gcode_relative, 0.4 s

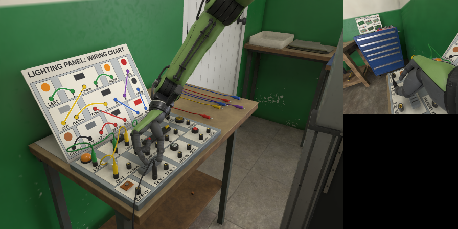R 217 -478 891, 42 54 -72, 79 -61 0, 11, tips 15 28 124, 15 65 125, 7 44 74, -10 40 66. Camera 693 -148 1332, -77 -44 -47, -50 87 1

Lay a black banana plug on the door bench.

G91 G1 X8.5 Y8.8 Z-13.5 A0.1 B-0.1 C-2.7 S11.0
